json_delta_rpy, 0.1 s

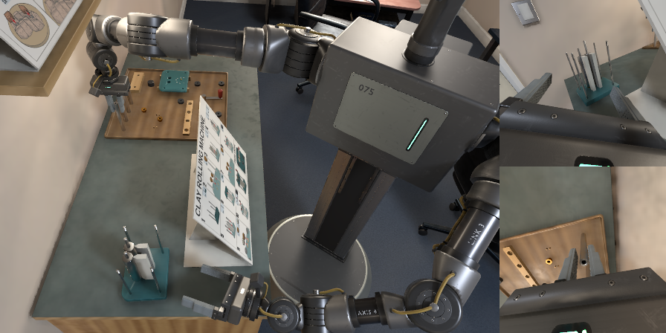R 283 -801 112, 0 0 -100, 58 -81 0, 21. L 600 -182 121, 29 -96 0, -83 -25 -50, 110. Base. Camera 808 41 920, -56 -31 -77, -56 83 7

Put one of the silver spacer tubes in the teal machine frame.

{"right": {"position": {"x": 0.2, "y": -0.4, "z": 0.5}, "grip": 0.00}}
